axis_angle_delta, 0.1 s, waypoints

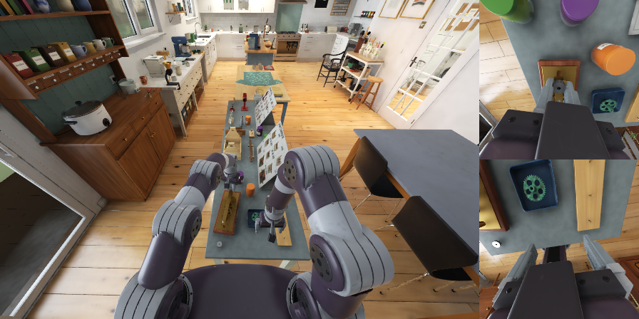R 323 -131 134, 0 0 -100, 0 -100 0, 94. L 576 50 103, -1 0 -100, -35 -94 0, 25. Base. Camera 25 0 868, 72 0 -70, 0 -100 0

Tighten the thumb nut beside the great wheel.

right position: 0.0 -0.1 0.0; rotation: -0.82 0.00 -0.58 0.4
left position: 0.1 0.0 0.0; rotation: 0.00 0.01 -1.00 12.0; gripper: 2.0
base: 0.0 0.0 0.0
